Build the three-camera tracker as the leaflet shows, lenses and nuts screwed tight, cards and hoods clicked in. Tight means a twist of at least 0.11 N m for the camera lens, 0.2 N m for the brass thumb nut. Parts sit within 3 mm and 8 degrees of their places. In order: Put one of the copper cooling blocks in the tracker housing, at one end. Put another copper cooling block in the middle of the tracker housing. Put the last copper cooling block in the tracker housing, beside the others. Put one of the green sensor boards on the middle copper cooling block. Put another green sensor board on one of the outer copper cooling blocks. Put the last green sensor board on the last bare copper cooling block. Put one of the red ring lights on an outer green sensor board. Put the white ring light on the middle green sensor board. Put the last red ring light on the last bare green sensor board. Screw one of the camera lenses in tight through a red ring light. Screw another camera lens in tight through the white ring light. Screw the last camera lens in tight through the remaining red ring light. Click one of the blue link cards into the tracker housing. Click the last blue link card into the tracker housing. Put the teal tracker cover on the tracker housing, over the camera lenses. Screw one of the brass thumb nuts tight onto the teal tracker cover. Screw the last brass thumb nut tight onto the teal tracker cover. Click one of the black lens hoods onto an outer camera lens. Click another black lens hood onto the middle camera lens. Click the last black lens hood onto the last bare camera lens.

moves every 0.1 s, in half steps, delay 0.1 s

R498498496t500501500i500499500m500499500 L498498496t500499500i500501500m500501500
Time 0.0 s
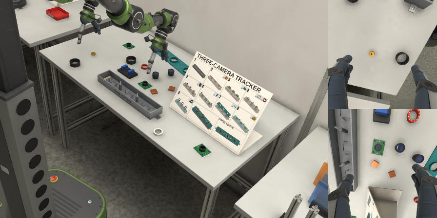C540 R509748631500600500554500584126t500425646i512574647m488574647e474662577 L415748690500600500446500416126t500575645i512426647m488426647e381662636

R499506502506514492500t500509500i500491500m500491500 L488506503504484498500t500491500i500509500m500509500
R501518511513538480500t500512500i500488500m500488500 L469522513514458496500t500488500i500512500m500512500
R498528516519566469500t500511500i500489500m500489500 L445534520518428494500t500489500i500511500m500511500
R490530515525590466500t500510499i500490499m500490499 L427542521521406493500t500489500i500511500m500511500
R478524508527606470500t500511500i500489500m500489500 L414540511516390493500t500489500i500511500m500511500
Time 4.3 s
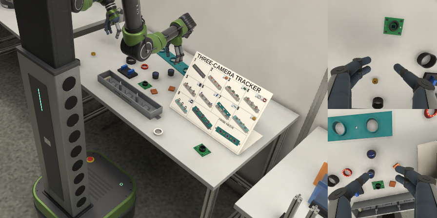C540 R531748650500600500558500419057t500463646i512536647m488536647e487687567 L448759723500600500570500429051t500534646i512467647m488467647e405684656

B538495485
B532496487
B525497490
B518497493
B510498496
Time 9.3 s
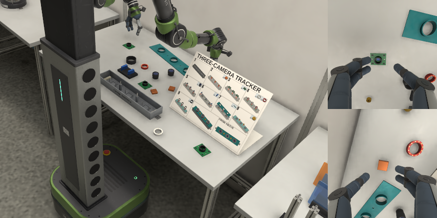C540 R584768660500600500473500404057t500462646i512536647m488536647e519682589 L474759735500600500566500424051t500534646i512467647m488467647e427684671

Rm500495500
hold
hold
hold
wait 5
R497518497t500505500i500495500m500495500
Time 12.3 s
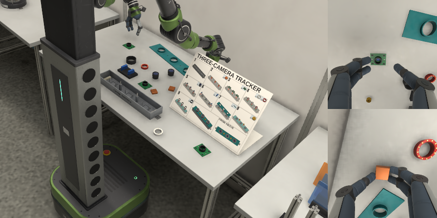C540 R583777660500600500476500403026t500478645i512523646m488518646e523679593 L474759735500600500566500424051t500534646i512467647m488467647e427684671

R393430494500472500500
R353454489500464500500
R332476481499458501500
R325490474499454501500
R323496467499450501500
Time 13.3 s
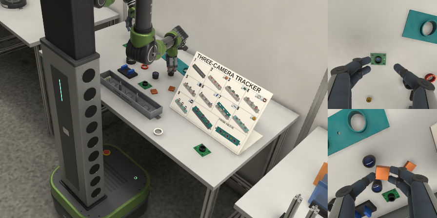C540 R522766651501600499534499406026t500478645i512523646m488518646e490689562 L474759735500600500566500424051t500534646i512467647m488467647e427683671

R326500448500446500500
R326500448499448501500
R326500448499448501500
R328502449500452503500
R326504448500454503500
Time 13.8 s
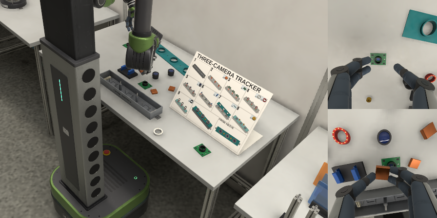C540 R487766641502600499566498425026t500478645i512523646m488518646e489687546 L474759735500600500566500424051t500534646i512467647m488467647e427683672

R332510450500460503500
R342514452500466503500
R373526460500474503500
R417538476t500512496i500489496
R456538487
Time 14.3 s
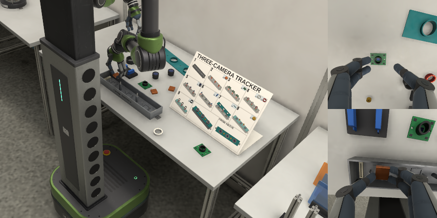C540 R456768632502600500583498444026t500478645i512523646m488518646e499687545 L474759735500600500566500424051t500534646i512467647m488467647e427683672

R482526493
R493512496
hold
hold
hold
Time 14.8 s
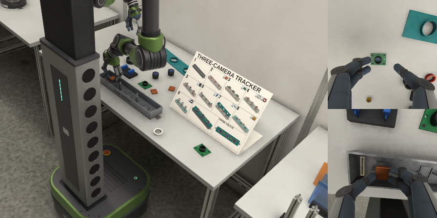C540 R453773631501600499584499445026t500477645i512523646m488518646e499687547 L474759735500600500566500424051t500534646i512467647m488467647e427683672

R501510499499502501500
R501522499
R501528499
R500528497
R501522496
R503518497
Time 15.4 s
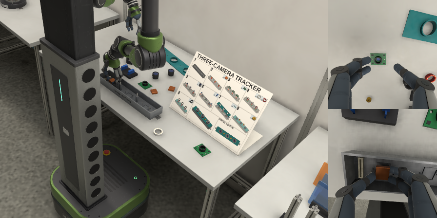C540 R453776631501600499583499445026t500478644i512523646m488518646e499687549 L474759735501600500566500424051t500534646i512467647m488467647e427683672

R501510501
R499504504
R497502503
R496502499
R499500499503502500500
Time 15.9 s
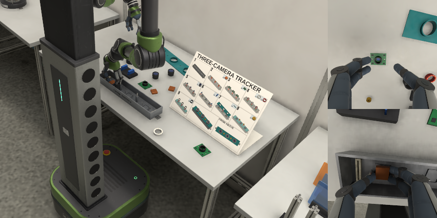C540 R453779631501600499583499445026t500478644i512523646m488518646e498688550 L474759735500600500566500424051t500534646i512467647m488467647e427683672

hold
R501502499
hold
R500502500500500500500
hold
hold
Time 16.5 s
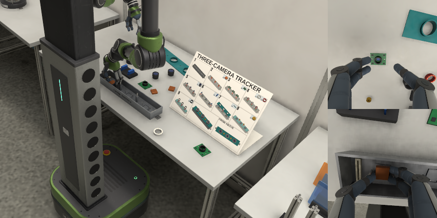C540 R453779631501600499583499445026t500478644i512523646m488518646e499688549 L474758735501600500566500424051t500534646i512467647m488467647e427683672

hold
Rt500506499i500494499m500494499
R500502500t500501500i500499500m500499500
Rt500499500i500502500m500502500
R500498500t500498500i500503500m500503500
R500488500t500496500i500504500m500504500
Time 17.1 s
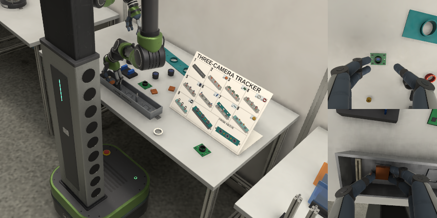C540 R453779631501600499583499445028t500476645i512524646m488519646e498688549 L474759735500600500566500424051t500534646i512467647m488467647e427683672

R501474499t500491500i500508500m500511500
R503444500500504500500t500484500i500510500m500515500
R508416500500508500500t500484500
R533396501500520500500t500491500
R561394504500532500500t500499500m500503500
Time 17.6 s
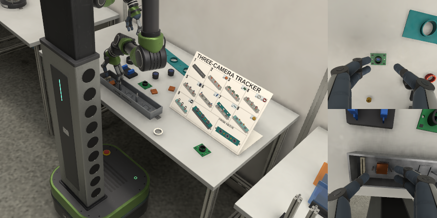C540 R454769631500600499582499442057t500460645i512535646m488534646e500687547 L474759735501600500566500424051t500534646i512467647m488467647e427683672

R596420509500542500500t500503500
R620454510500546500500
R617488510500540500500
R599510509501530499500
R564514504501518499500
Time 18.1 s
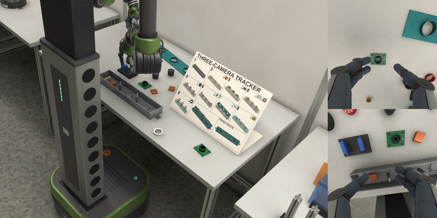C540 R472757633499600499565500424057t500462645i512536646m488536646e496685536 L474759735501600500566500424051t500534646i512467647m488467647e427683672

hold
hold
R504502499
hold
hold
B497497500
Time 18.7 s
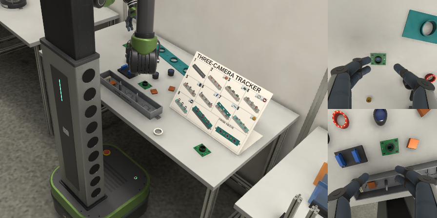C540 R480759634499600500558500419057t500462645i512536646m488536646e493684535 L474759735500600500566500424051t500534646i512467647m488467647e427683672

B488488500
B478479500
R499498487 B473474499
B475475499
B483483499
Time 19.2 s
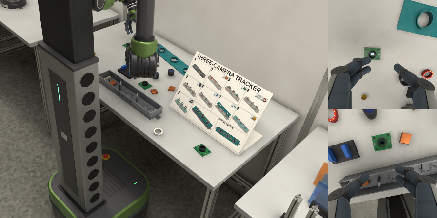C540 R480759623500600499558500419057t500462645i512536646m488536646e493684524 L474759724500600500565499424051t500534646i512467647m488467647e427684660

hold
hold
hold
hold
hold
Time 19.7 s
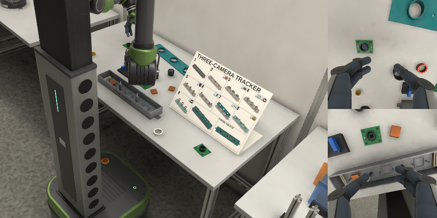C540 R480759617500600500558500419057t500462645i512536646m488536646e492685519 L474759718501600500565500424051t500534646i512467647m488467647e427683655

hold
hold
hold
hold
hold
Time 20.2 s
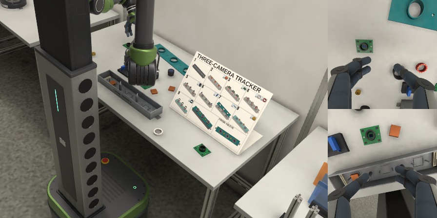C540 R480759616500600500558500419057t500462645i512536646m488536646e492684518 L474758717501600500565500424051t500534646i512467647m488467647e427683654

hold
hold
hold
R540498500
R583500507
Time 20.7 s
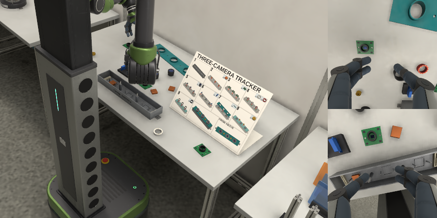C540 R480759617500600500558500419057t500462645i512536646m488536646e492684518 L474759718501600500565500424051t500534646i512467647m488467647e427683655

R622510514500498500500
R634522515501498499500
R610540511
R575554504
R538544501
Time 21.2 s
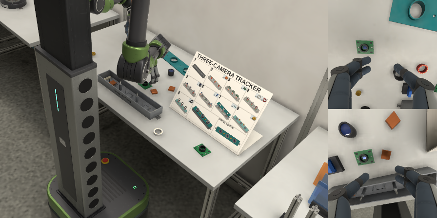C540 R501762619499600500559501419057t500462645i512536646m488536646e484686525 L474759718501600500565500424051t500534646i512467647m488467647e427683655

R517526500
hold
hold
hold
hold
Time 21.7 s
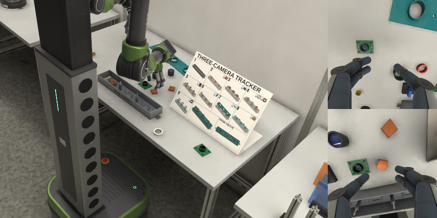C540 R506768620500600500559500419057t500462645i512536646m488536646e484687529 L474759718500600500565500424051t500534646i512467647m488467647e427683654

Rm500495500
hold
hold
hold
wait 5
R499520499t500505500i500495500m500495500
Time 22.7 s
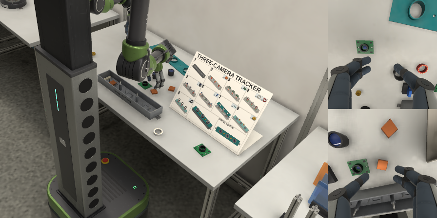C540 R506768620500600500559500419055t500462645i512536646m488531646e484687529 L474759718500600500565500424051t500534646i512467647m488467647e427683655

R499540499500498500500
R500556500t500505500m500495500
R501556499t500505500i500496500m500495500
R501546499i500496500m500495500
R500534497t500504500i500496500m500495500
